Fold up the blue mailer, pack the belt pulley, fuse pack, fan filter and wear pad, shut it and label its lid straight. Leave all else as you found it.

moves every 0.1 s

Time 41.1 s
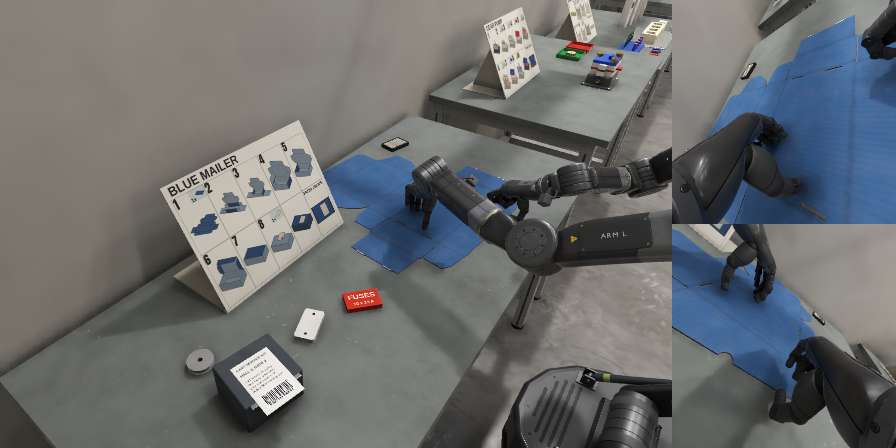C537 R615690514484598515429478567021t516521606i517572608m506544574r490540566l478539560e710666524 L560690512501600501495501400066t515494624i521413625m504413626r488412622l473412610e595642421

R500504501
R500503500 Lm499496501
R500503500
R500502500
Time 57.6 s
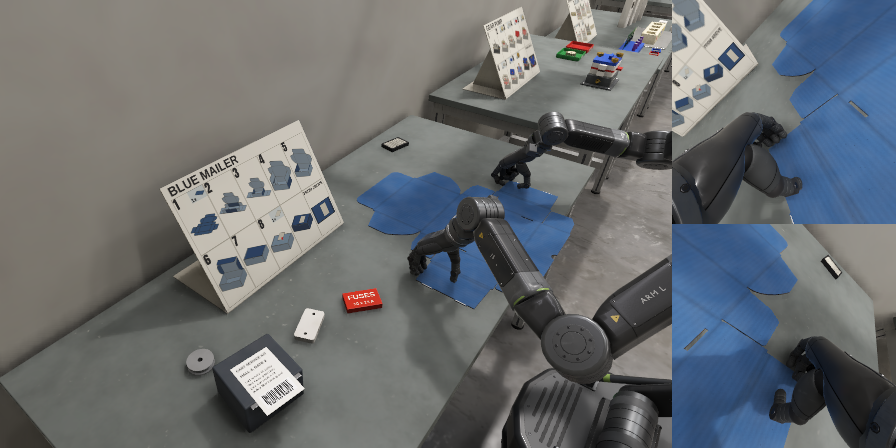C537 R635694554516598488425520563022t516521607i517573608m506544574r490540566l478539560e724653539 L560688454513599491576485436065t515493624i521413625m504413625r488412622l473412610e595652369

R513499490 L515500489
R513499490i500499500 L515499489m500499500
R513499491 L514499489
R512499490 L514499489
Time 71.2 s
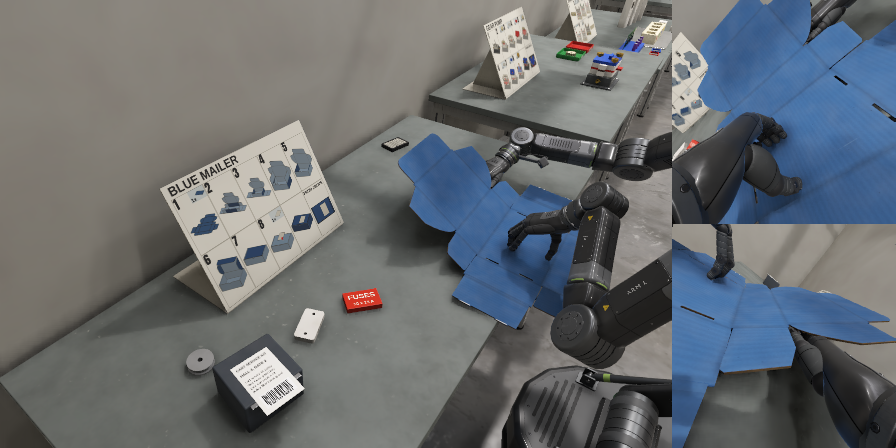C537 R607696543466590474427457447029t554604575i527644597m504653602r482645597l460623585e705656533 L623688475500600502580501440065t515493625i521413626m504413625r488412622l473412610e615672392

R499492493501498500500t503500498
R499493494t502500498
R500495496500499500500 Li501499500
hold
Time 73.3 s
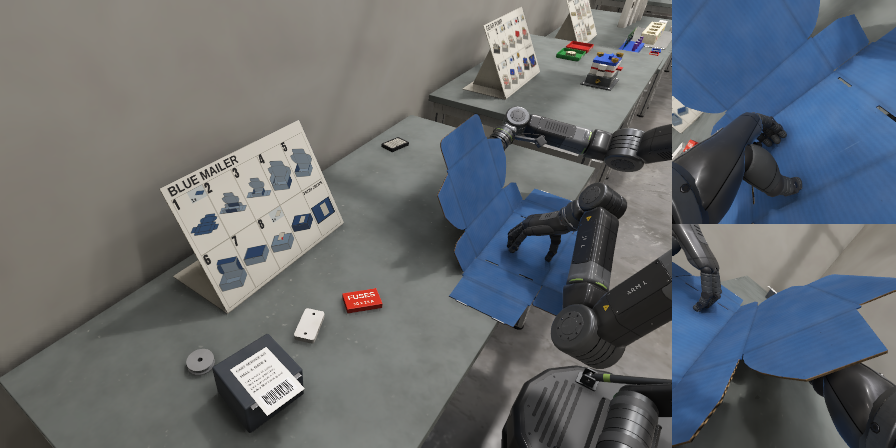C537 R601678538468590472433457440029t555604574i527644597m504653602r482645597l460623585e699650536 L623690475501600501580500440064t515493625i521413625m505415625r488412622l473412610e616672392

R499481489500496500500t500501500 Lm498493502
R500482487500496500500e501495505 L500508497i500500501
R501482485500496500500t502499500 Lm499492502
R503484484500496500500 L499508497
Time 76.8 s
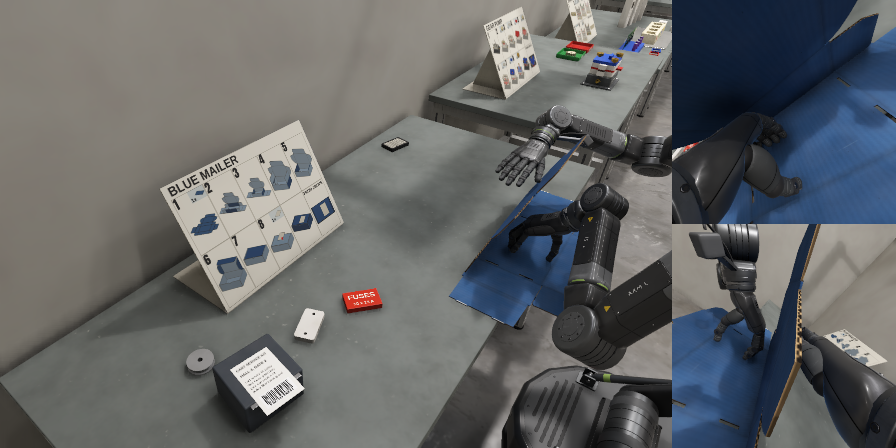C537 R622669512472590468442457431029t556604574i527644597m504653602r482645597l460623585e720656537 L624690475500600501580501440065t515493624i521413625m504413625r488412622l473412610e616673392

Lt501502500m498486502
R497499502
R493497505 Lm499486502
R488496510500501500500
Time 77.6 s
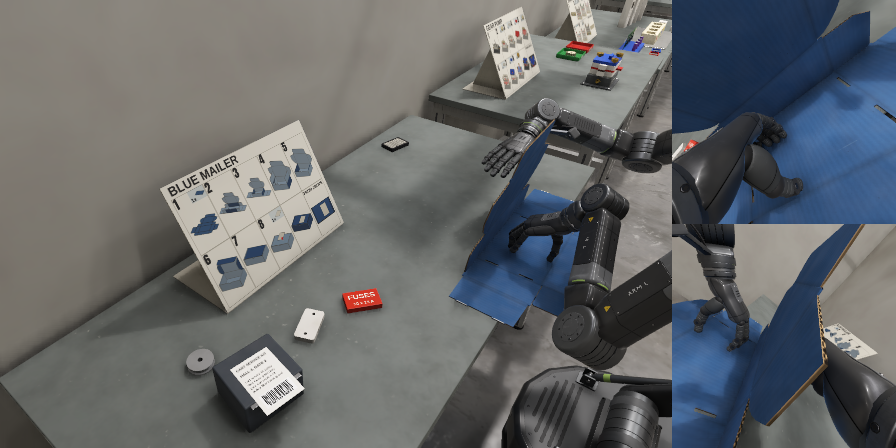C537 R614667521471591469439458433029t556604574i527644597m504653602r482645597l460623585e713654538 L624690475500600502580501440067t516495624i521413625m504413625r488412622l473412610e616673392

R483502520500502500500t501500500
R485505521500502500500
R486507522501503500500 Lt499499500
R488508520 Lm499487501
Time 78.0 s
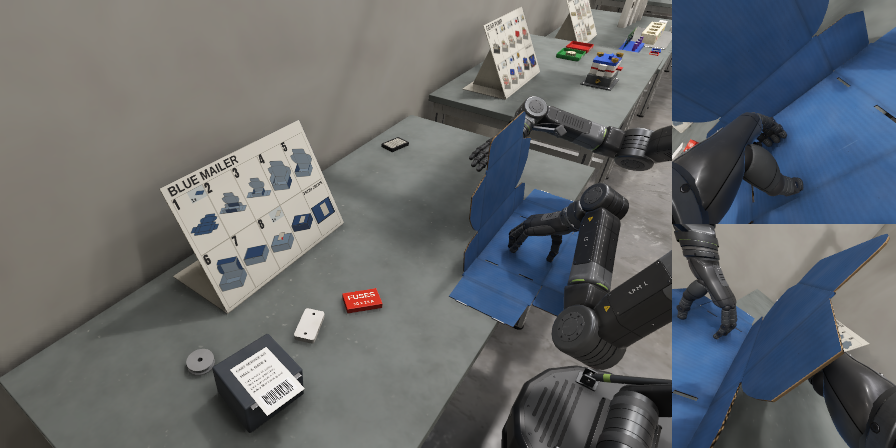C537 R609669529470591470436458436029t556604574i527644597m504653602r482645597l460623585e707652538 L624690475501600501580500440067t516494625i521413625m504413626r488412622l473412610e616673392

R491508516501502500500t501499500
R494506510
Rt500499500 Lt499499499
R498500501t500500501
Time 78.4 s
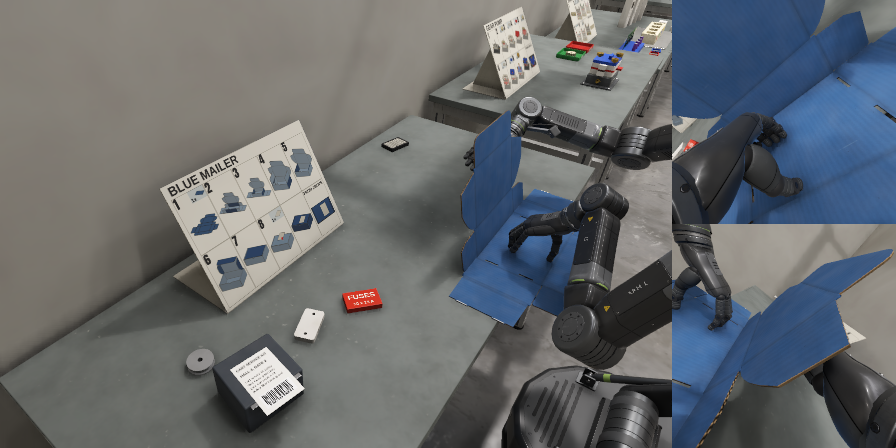C537 R607671533470591471435458436030t556603574i527644597m504653602r482645597l460623585e705651538 L624690475501600501580500440067t515494624i521413625m504413625r488412622l473412610e616673392

Rt501500500
Rt499501500 Lt499499500
R498500500t500500499 Lm498487501
R496501503499501500500
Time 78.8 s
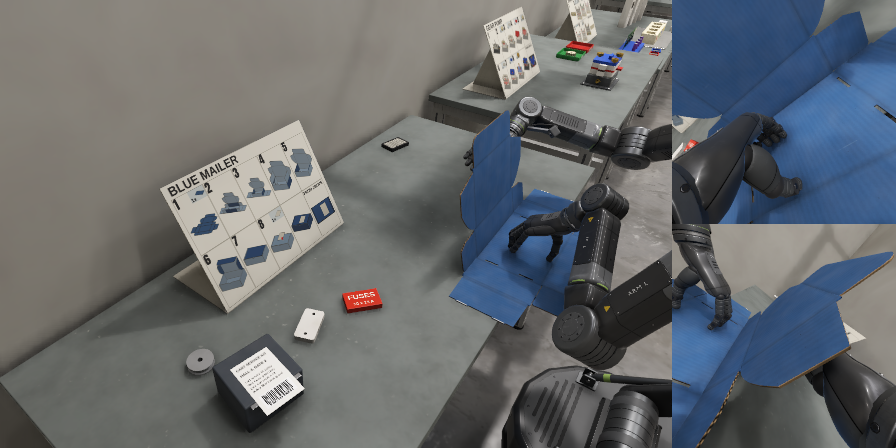C537 R607671533470591471435458436029t555604574i527644597m504653602r482645597l460623585e705651538 L624690475500600501580501440066t515494624i521413625m504412625r488412622l473412610e616673392

R493503506499502501500
R490505509499504501500t502500500 Lt500499500
R488507511500504501500t503499500
R487508513500505501500
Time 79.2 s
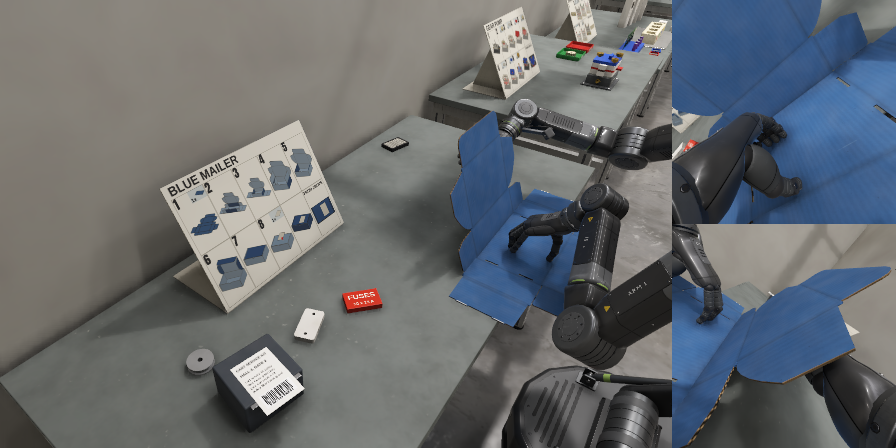C537 R604673537467590471433456440030t556604574i527644597m504653602r482645597l460623585e702650537 L624690475501600501580500440066t515493624i521413625m504412625r488412622l473412610e616673392

R486509513499505501500t500499500
R487510512499505500500
R487510512499504500500t502500500 Lm499488502
R488511511500504501500t498501500
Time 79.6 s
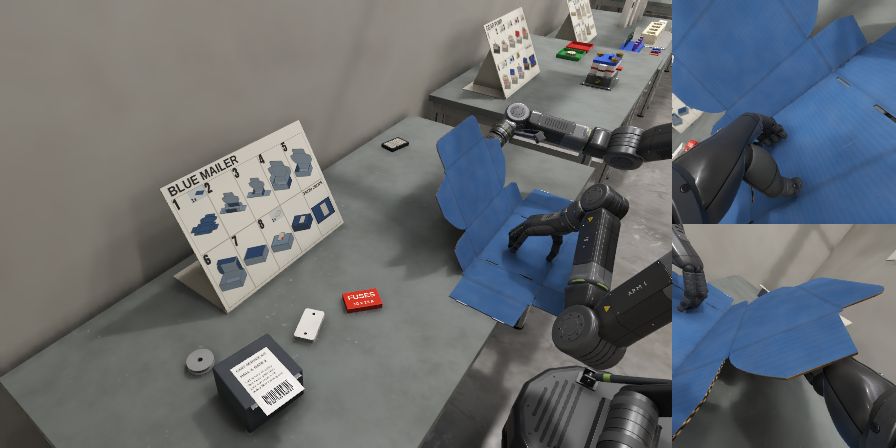C537 R599677542465589472430455445030t558603574i527644597m504653602r482645597l460623585e698650536 L624690475501600501580500440066t515493624i521413625m504412625r488412622l473412610e616673392

R488512511500504501500t498501500
R489514511500504501500t498501500
R489513511500504500500 L497507499t500499501
R491512509500504500500 L497502498498501498500m499488502e496497499
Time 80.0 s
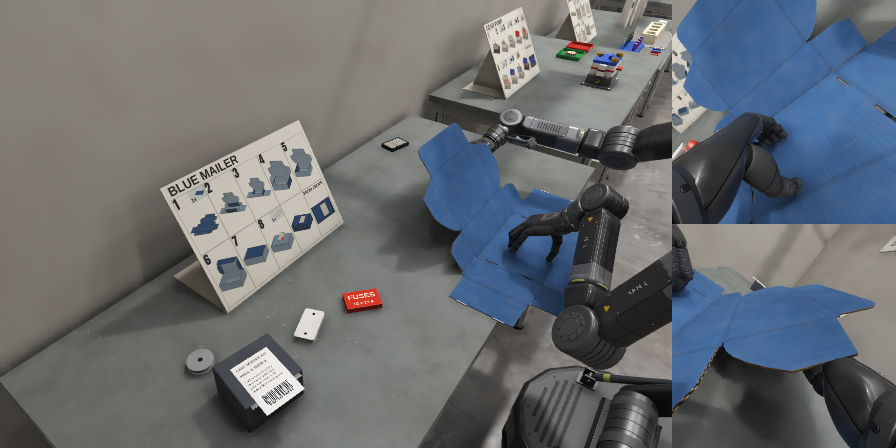C537 R595682547463589473427454449029t556604574i527644597m504653602r482645597l460623585e693649535 L624690475501600501580500439066t515493625i521413625m504412625r488412622l473412610e616673392

R493508506 L497496496498502498500e494495500
R497505503 L497492495498504498500
L497489494499505499500m500498500
L495492492499506499500t500501499m501509499
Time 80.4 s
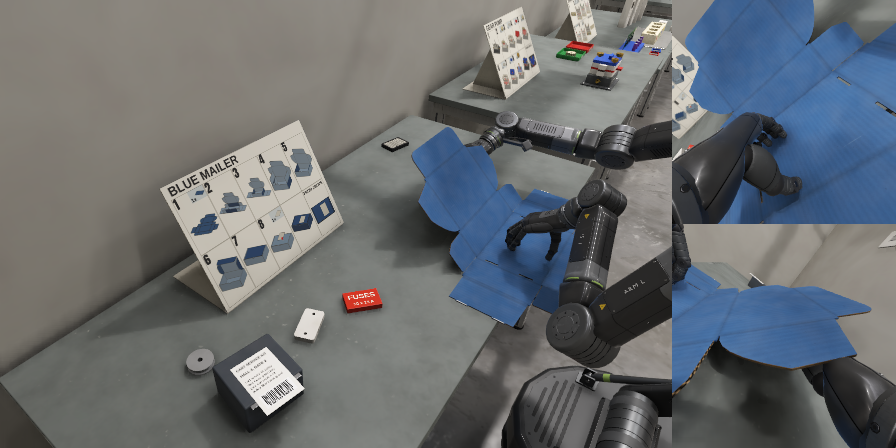C537 R593684548462589474427454450029t556604574i527644597m504653602r482645597l460623585e691648534 L622687473502600499576498435071t515493625i521413625m503401627r488412622l473412610e613671392

L492495490500507500500m501511498
L488498489500506500500m501510498
R500499499500501500500 L486499487500506500500
L483499485500506500500
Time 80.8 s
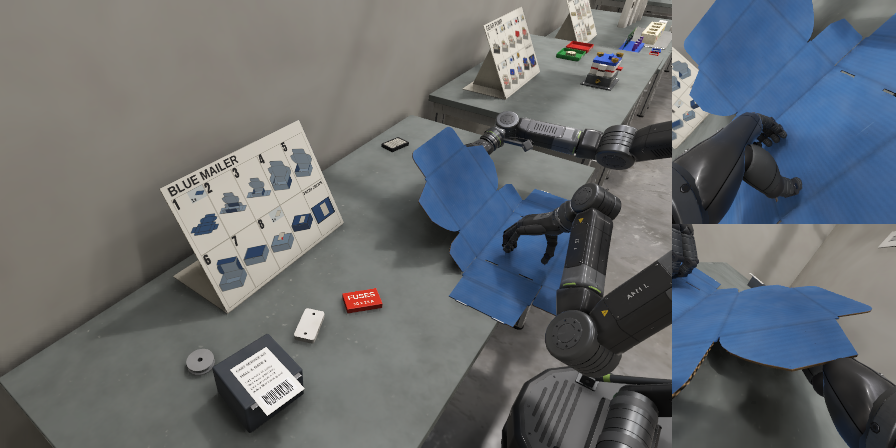C537 R593684548462589474426454451029t556604574i527644597m504653602r482645597l460623585e691648534 L617686469502600499570498429066t515494624i521413625m504413625r488412622l473412610e609668385

L481499484500506500500
L479499483500506500500
L478499482500507500500
L477499480500507500500
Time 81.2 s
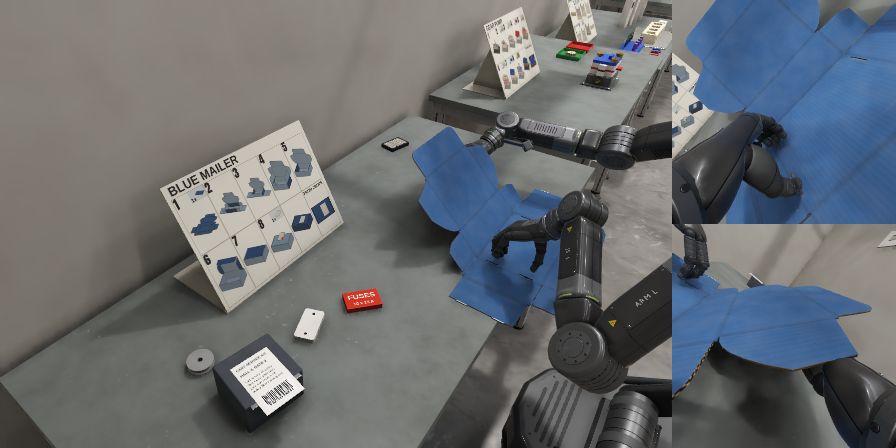C537 R593684548462589474426454451029t556604574i527644597m504653602r482645597l460623585e692648534 L608686462502600498563498422066t515494624i521413625m504413625r488412622l473412610e604663373

L477499480500506500500
L476499480500506500500e489477467
L476499479500506500500
L475499479500506500500
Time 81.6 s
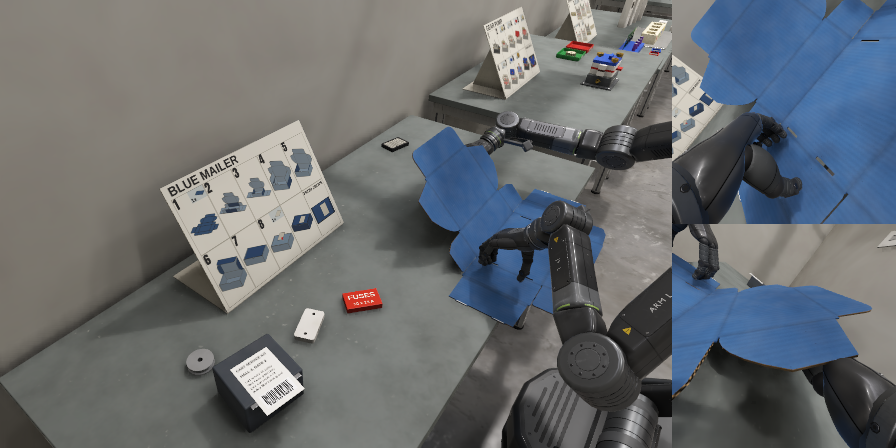C537 R593684548462589474426454451029t556604574i527644597m504653602r482645597l460623585e692648534 L599686454502600498556497417066t515494624i521413625m504413625r488412622l473412610e600654360

L476499478500506499500
L477499478501506500500
L479499478501506500500
L480500478500506500500
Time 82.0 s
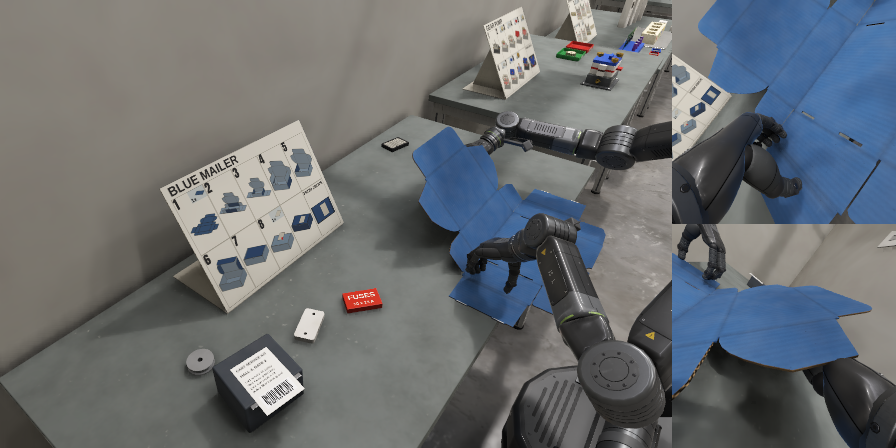C537 R593684548462589474426454451029t556604574i527644597m504653602r482645597l460623585e692648534 L589686445502600498549498413066t515494624i521413625m504413625r488412622l473412610e599644348

L482500479500506500500
L483502480500506500500
L486504481500507500500
L489505484500506500500
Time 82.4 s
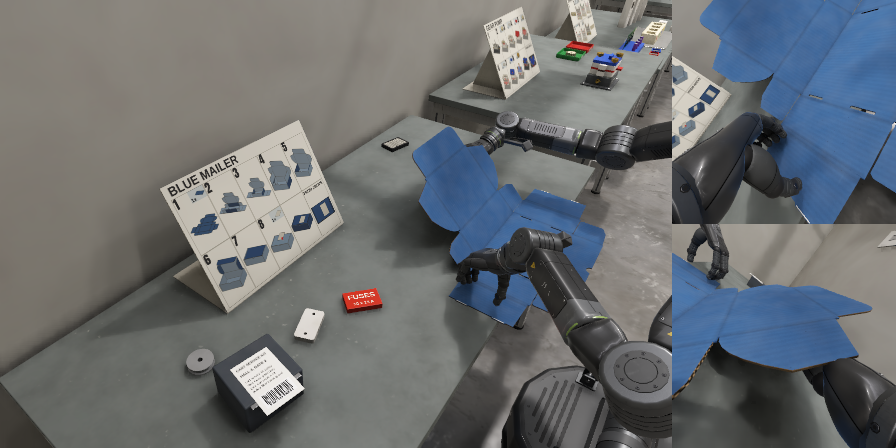C537 R593684548462589474426454451029t556604574i527644597m504653602r482645597l460623585e692648534 L582687438502600498541497409066t515494624i521413625m504413625r488412622l473412610e599634339

L493504488500505500500
L497503493
hold
hold
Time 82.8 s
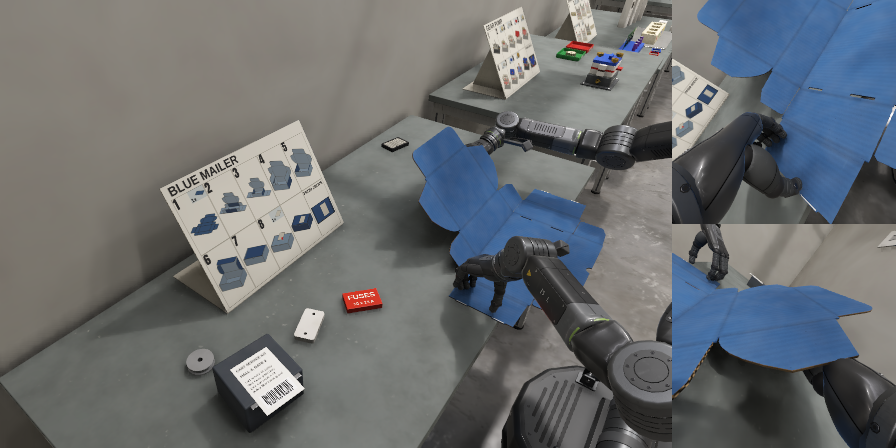C537 R593684548462589474426454451029t556604574i527644597m504653602r482645597l460623585e692648534 L581689435502600498538497407066t515494624i521413625m504413625r488412622l473412610e600631337

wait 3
R502499500
R503498500 L502499501
hold
hold
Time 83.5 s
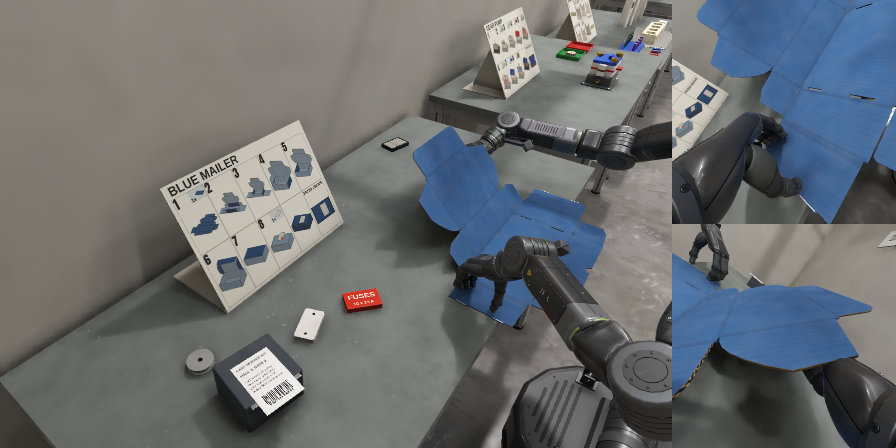C537 R594684548462589474426454451029t556604574i527644597m504653602r482645597l460623585e692648534 L581689435502600498538497407066t515494624i521413625m504413625r488412622l473412610e599631337

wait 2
L501502500
L501505500
L501507500
L501507499
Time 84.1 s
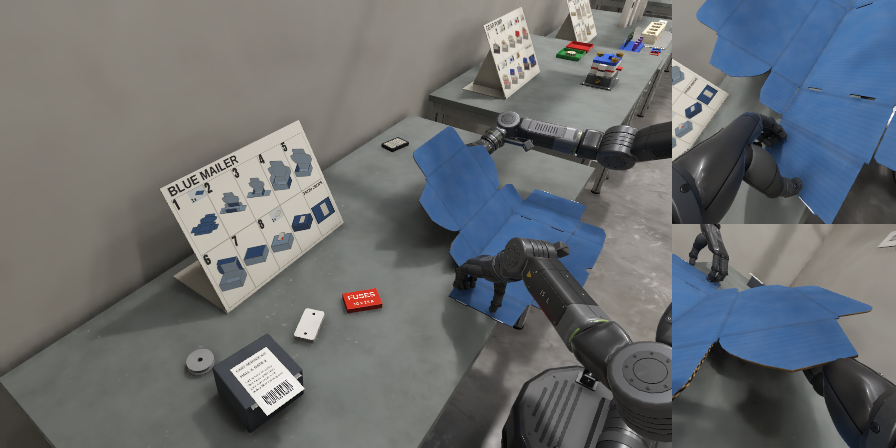C537 R594684548462589474426454451029t556604574i527644597m504653602r482645597l460623585e692648534 L581690436501600499538498407065t515494624i521414625m504414625r488412622l473412610e600632337

L501509498m500499501
L501510498
R500499501 L501510498
L501511498m499498501
Lm499497501
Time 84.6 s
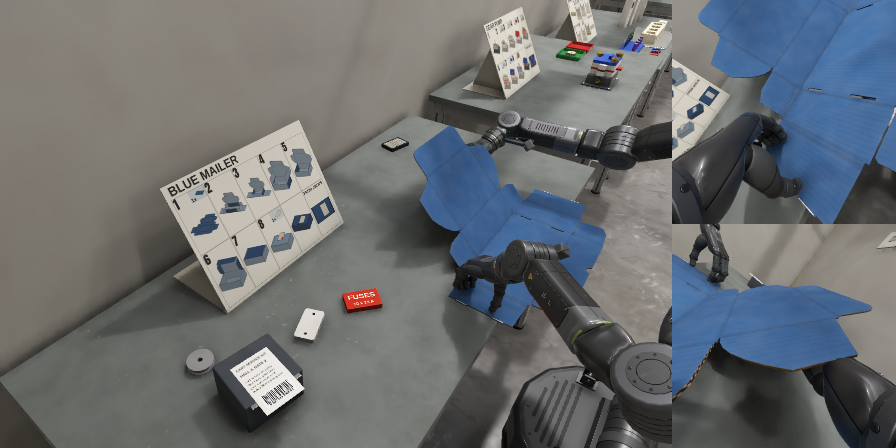C537 R594684548462589474426454451029t556604574i527644597m504653602r482645597l460623585e692648534 L581690436500600500538500407065t514494624i521415625m504415625r488412622l473412610e600632337

L502512498i501497500
Lt501499501
Li501496501m500496502
Lm500495502
Li501495501
Lt501498500
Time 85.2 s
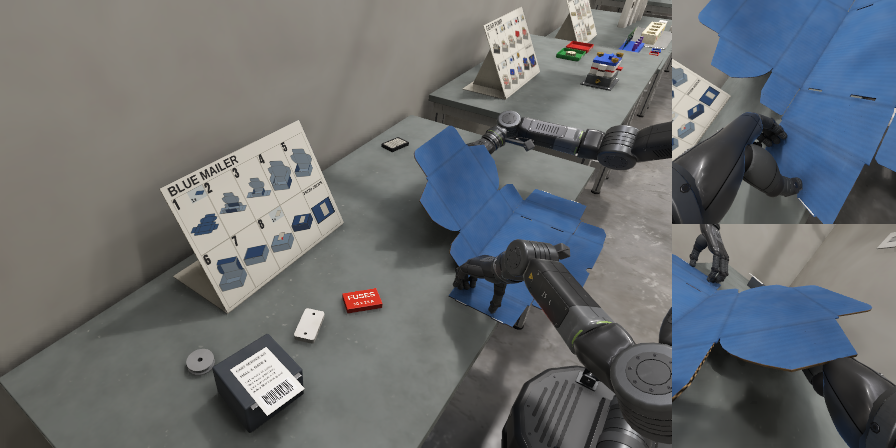C537 R594684548462589474426454451029t556604574i527644597m504653602r482645597l460623585e692648534 L581690436500600500538500407064t515494625i521415626m504414625r488412622l473412610e600632337

Lm499494501
Li501494500
R500498499500499500500 Lm499494501
R502494497500498500500 Li502494499m499494501
R505489494501497500500 Lt502499500m499493501
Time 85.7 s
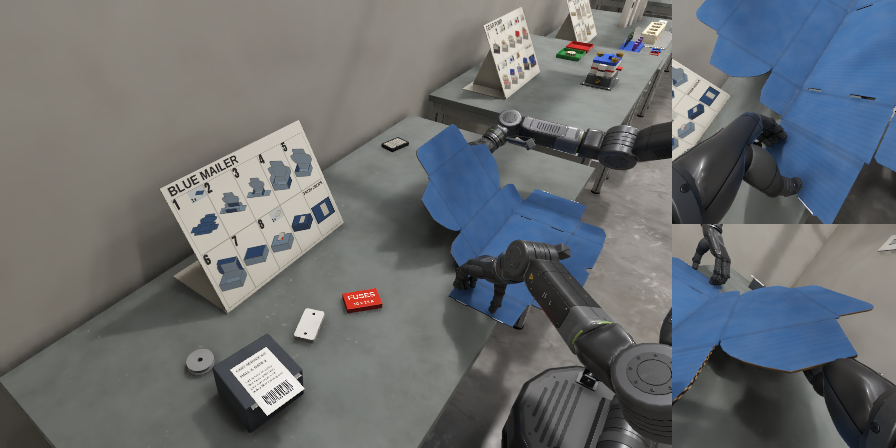C537 R594683547462589474427454450029t556604574i527644597m504653602r482645597l460623585e693648534 L581690436500600501538500407064t515493624i521414626m504414625r488412622l473412610e600632336

R508485491501497499500e514500507 L501512498i502494499
R510483488501496499500 Lm500493501
R511482486500495499500 Li500499500
R510484484500495499500 Lm500492502
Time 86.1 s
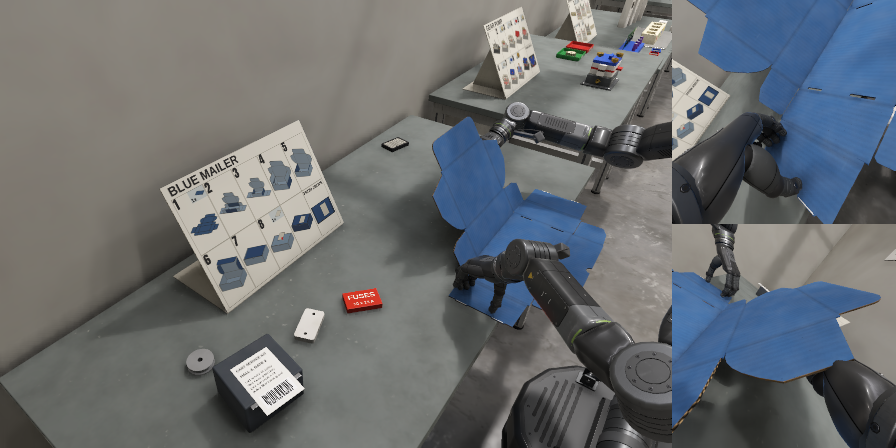C537 R599675542465589473430455444029t555604574i527644597m504653602r482645597l460623585e698649537 L581690436500600500538499407067t515493624i522409625m504414624r488412622l473412610e600632337

R510485484500495499500 Li499501500
R509487482500495499500 Li499502500
R510488482500494499500 Lm500492502
R510490481500494499500 Li498503500m500491502
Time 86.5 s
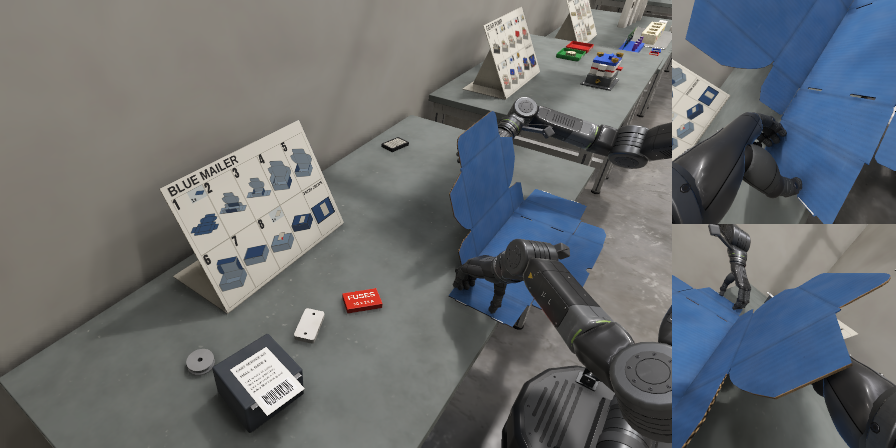C537 R603670534468590471434457439029t555604574i527644597m504653602r482645597l460623585e702650538 L581690436500600500538500407067t515494624i522409625m504414624r488412622l473412610e600632337

R511492481500494499500 Li498504501
R513494480500496499500
R514495480500497500500 Li499504501
R515496481500498500500 Li499505500m499490502
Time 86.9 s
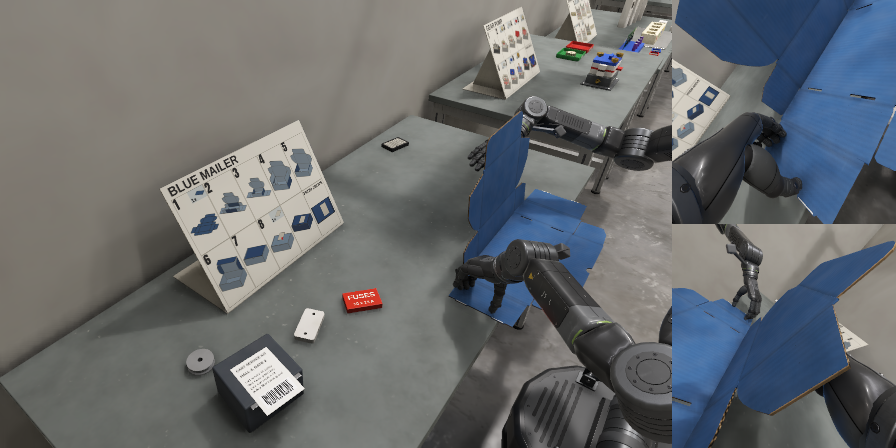C537 R609668526469590470437457436029t555604574i527644597m504653602r482645597l460623585e707651538 L581690436500600500537500407067t515494624i521410625m504414625r488412622l473412610e600632337

R516497481500498500500t501500500
R517498482500498500500
R517499482t502499500 Lt503499501i500505501
R517501484t503499500
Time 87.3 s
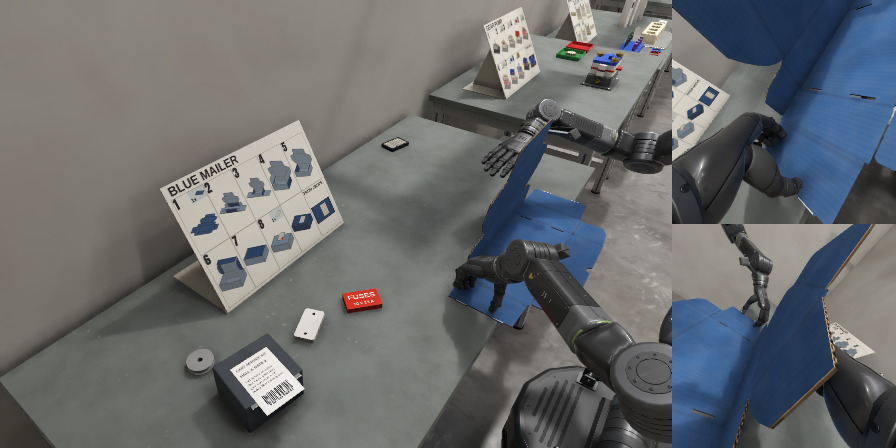C537 R616667519470590470438457434029t555604574i527644597m504653602r482645597l460623585e714654537 L581690436500600500537500407066t515494625i520412626m504413625r488412622l473412610e600632337

R518503484t502499500 Lm500489503
R519506485t502499500 Li501505500m500490502
R519507485e522503500
R519509486
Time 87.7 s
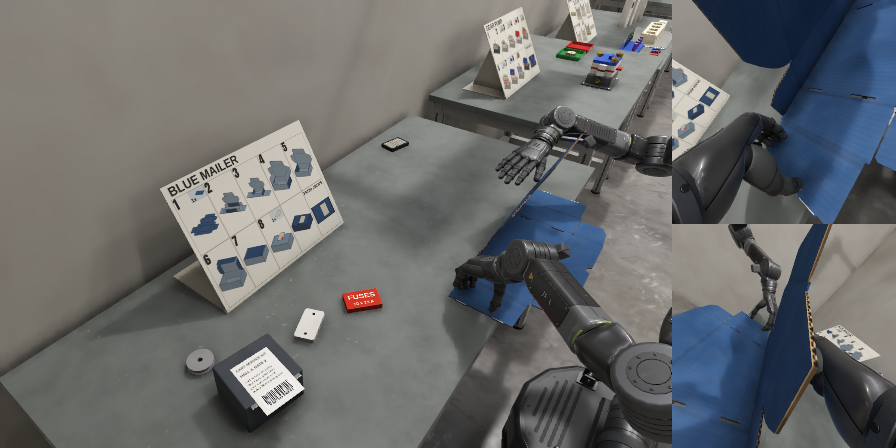C537 R624669512470590470438457434029t555604574i527644597m504653602r482645597l460623585e723656537 L581690436500600500538500407065t515493625i521415626m504413625r488412622l473412610e600632337

R518509486
R518510486500499500500t502500500 Lt503499500i500502500
R517512487t501500500 Li500501500
R516514487t502499500 Lt502499499
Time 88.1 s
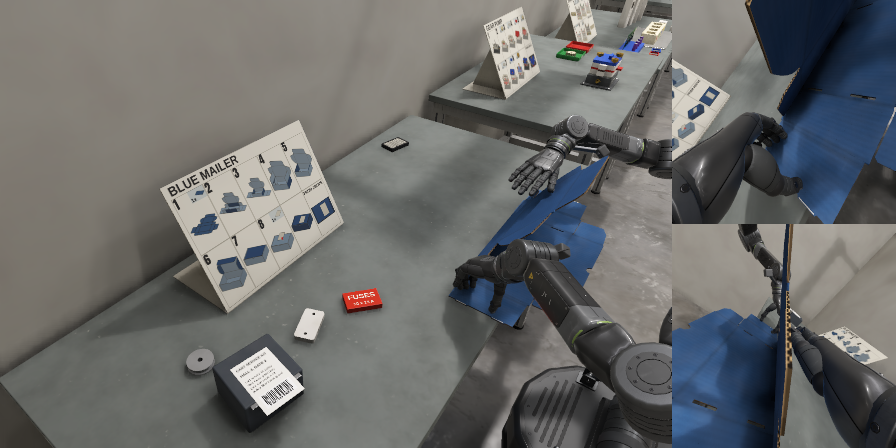C537 R631674506470590469438457434029t555604574i527644597m504653602r482645597l460623585e731658535 L581690436500600500538500407065t515493625i521415626m504413625r488412622l473412610e600632337

R515516488t503499500
R515517489 Li500500499m499490501
R514518489
R513518490
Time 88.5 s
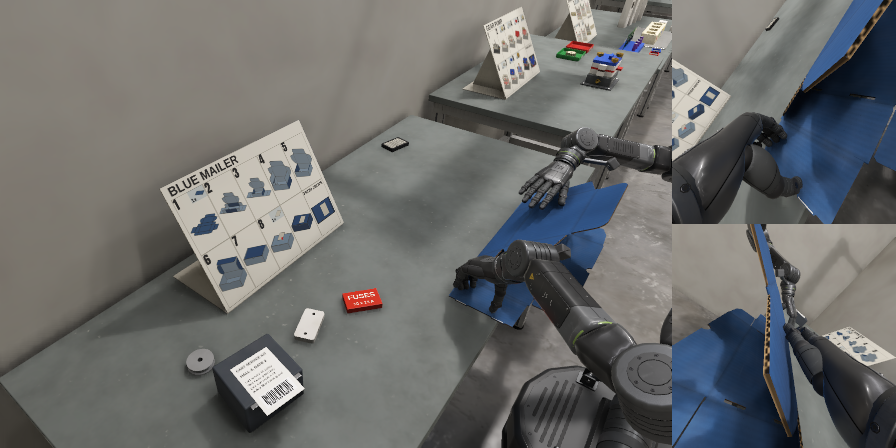C537 R638680501470590469438457434029t556604574i527644597m504653602r482645597l460623585e739659532 L581690436500600500538500407064t516493624i521415625m504412625r488412622l473412610e600632336

R512520490 Li500499500m499491502
R511519492
R508516494 Li500498501
R504510496 L501512498t501500501m499492503
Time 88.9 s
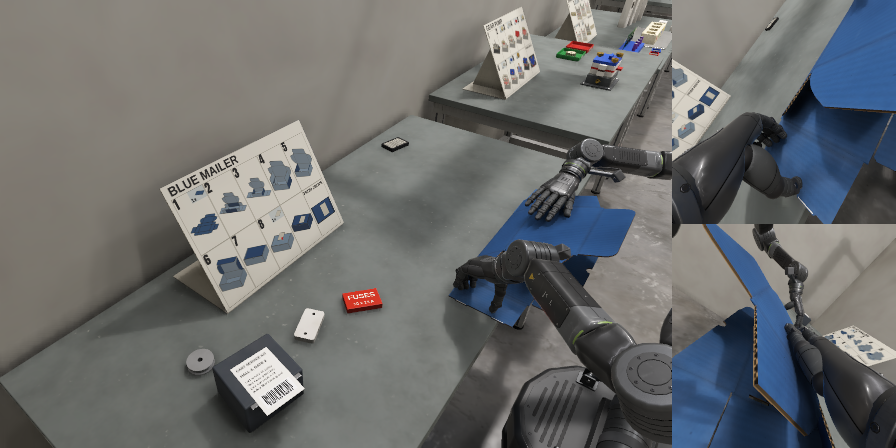C537 R642687498470590469438457434028t554605574i527644597m504653602r482645597l460623585e744661529 L581690436500600500537500407065t516493624i521414625m504412625r488412622l473412610e600632337

Rt505498501 Li500498501
Lm499492502
Rt505497501
Rt505497501
